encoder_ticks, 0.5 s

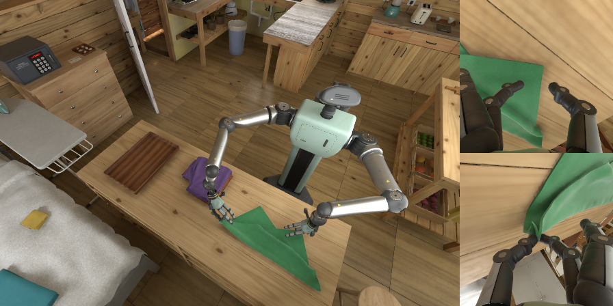R joints 93 48 -114 70 -36 27 29, 713 -288 81, 33 50 -80, -18 87 47, 0, tips 0 -6 145, 23 78 145, 0 11 147, -23 88 141. L joints 99 32 -113 100 -68 4 97, 534 163 54, 2 -3 -100, -50 86 -3, 41, tips 0 30 145, 23 -103 129, 0 -29 147, -23 -103 129. Torso joints 726. Base. Camera 1088 -38 1312, -53 -29 -80, -50 87 2
3109,2588,747,2839,1643,2355,2380,0,0,-6,145,23,78,145,0,11,147,-23,88,141,3175,2416,758,3182,1269,2092,3151,41,0,30,145,23,-103,129,0,-29,147,-23,-103,129,726,0,0,2048

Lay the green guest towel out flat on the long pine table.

3109,2589,748,2840,1642,2355,2381,0,0,16,133,23,78,145,0,-23,127,-23,88,141,3132,2412,745,3164,1299,2057,3138,42,0,31,145,23,-103,129,0,-29,147,-23,-103,129,726,0,0,2048
